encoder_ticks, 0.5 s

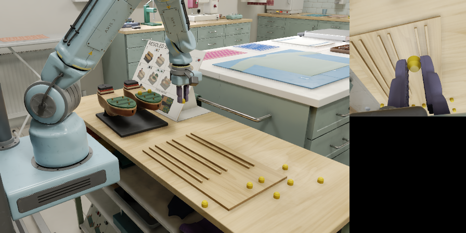R joints 42 34 53 122 -54 51 -67, 473 -17 907, 0 -1 -100, 100 1 0, 15. Torso joints 479. Base. Camera -160 -842 1258, 55 75 -37, 80 -59 -1
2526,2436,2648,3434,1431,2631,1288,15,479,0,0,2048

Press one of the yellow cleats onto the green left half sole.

2386,2382,2689,3521,1462,2586,1499,0,480,0,0,2048
